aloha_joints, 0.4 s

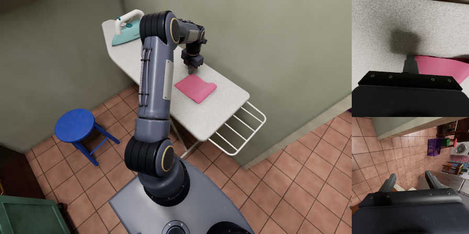R joints 17 4 -2 131 -164 1 47, 443 -317 1009, 68 0 -73, 73 0 68, 80. L joints 27 46 -1 65 -20 60 -20, 533 479 894, 0 0 -100, 0 -100 0, 0. Torso joints 538. Camera 18 50 1536, 35 37 -86, 73 -69 0
[0.477, 0.801, -0.019, 1.140, -0.341, 1.055, -0.345, 0.00, 0.302, 0.062, -0.036, 2.287, -2.864, 0.023, 0.813, 0.73, 0.538]

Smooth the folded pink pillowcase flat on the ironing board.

[0.502, 0.767, 0.008, 1.107, -0.302, 1.136, -0.392, 0.16, 0.302, 0.061, -0.036, 2.288, -2.864, 0.022, 0.813, 0.73, 0.538]
